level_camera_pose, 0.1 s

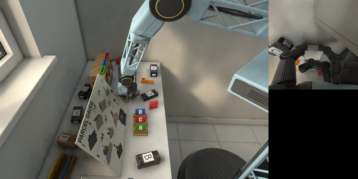R -40 812 845, 1 93 38, -100 0 3, 36, tips 0 -31 180, 30 115 164, 0 28 182, -30 -25 119. Base. Camera 840, 0 67 74, 100 0 0
R490703461501593538400500503036t500500500i500500500m500500500r500500500 B500500500

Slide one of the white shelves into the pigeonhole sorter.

R490701462501593538400500503022t500504499m500494499
